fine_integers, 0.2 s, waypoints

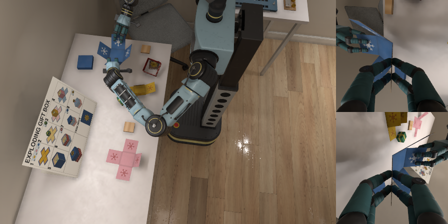R 522 -79 973, 25 77 -59, -2 62 79, 0, tips 18 -6 131, 19 6 130, -19 4 130, -19 -7 130. L 518 79 975, 28 -72 -63, -5 65 -76, 0, tips 19 6 130, 19 -5 131, -19 -6 130, -19 5 131. Base. Camera 165 760 2118, 3 -37 -93, -99 -13 2
52161,-7912,97281,1332,26084,12761,0,1849,-561,13059,1857,556,13022,-1857,429,13030,-1857,-678,13037,51820,7900,97505,-2403,26342,-12069,0,1935,561,13041,1857,-539,13119,-1857,-630,13014,-1857,479,13125,0,0,0

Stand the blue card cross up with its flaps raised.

52274,-7308,97900,950,27000,10685,0,1844,737,12384,1757,-1448,11823,-1957,-1663,11737,-1957,1319,11851,51819,7895,97510,-2389,26334,-12075,0,1974,-633,12446,1757,1804,11656,-1957,1213,12002,-1957,-1899,11644,-5,-1,2
